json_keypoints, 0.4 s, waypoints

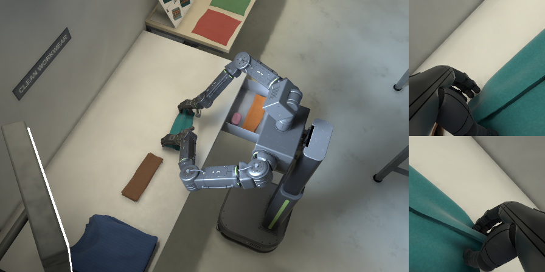R 586 -166 819, 7 0 -100, 100 4 7, 31, tips 14 24 103, 18 65 105, 4 71 105, -11 70 102, -23 72 92. L 578 50 820, 7 0 -100, -100 -5 -7, 58, tips 12 -2 104, 17 -73 106, 3 -73 105, -11 -72 102, -23 -73 92. Base. Camera 85 891 2641, 16 -46 -87, -92 -39 3
{"right": {"points": [577.9, -166.3, 939.2, 560.1, -166.8, 817.8, 611.3, -164.7, 821.1], "thumb": [13.6, 23.8, 103.0], "index": [17.6, 65.1, 105.5], "middle": [3.7, 70.6, 105.0], "ring": [-10.6, 70.0, 102.1], "little": [-23.1, 71.6, 91.8]}, "left": {"points": [569.4, 49.5, 939.4, 539.0, 47.5, 816.9, 616.8, 51.5, 822.4], "thumb": [12.5, -1.9, 104.1], "index": [17.4, -72.5, 105.6], "middle": [3.4, -72.6, 105.2], "ring": [-10.7, -71.7, 102.2], "little": [-22.8, -72.8, 92.2]}, "base": [0.0, 0.0, 0.000]}

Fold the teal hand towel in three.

{"right": {"points": [577.4, -166.5, 938.6, 562.8, -166.9, 817.2, 609.3, -164.8, 820.6], "thumb": [12.6, 22.4, 103.6], "index": [17.6, 61.1, 104.5], "middle": [3.7, 64.0, 104.4], "ring": [-10.6, 59.7, 102.1], "little": [-23.0, 60.6, 91.8]}, "left": {"points": [568.7, 49.6, 939.4, 555.9, 48.9, 818.1, 599.6, 51.1, 821.4], "thumb": [13.5, -25.0, 102.6], "index": [17.3, -60.0, 104.1], "middle": [3.4, -61.6, 104.2], "ring": [-10.7, -60.4, 102.2], "little": [-22.7, -62.0, 92.0]}, "base": [0.1, 0.0, 0.000]}
